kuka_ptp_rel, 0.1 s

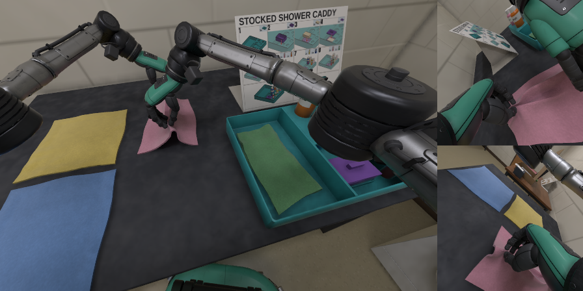R joints 101 -8 -84 49 115 -72 -58, 514 197 77, 0 1 -100, -35 94 1, 2, tips 16 40 122, 21 57 125, 4 56 124, -12 53 122, -27 84 109. L joints 98 37 -76 45 113 -78 -65, 676 254 77, 0 -1 -100, -35 94 -1, 3, tips 16 -39 123, 21 -57 126, 4 -57 126, -12 -51 122, -28 -53 109. Torso joints 169. Base. Head 6 37. Camera 181 9 386, 64 8 -77, 10 -100 -2

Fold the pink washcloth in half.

R: PTP_REL {A1 1.27, A2 0.18, A3 -0.22, A4 0.28, A5 1.07, A6 -0.38, A7 0.46}
R: GRIP(0.0)
L: PTP_REL {A1 0.86, A2 0.20, A3 0.16, A4 0.43, A5 -0.10, A6 -0.75, A7 0.76}
L: GRIP(0.0)
L: SET_ring({ring_x 0.0, ring_y 1.3, ring_z 0.0})
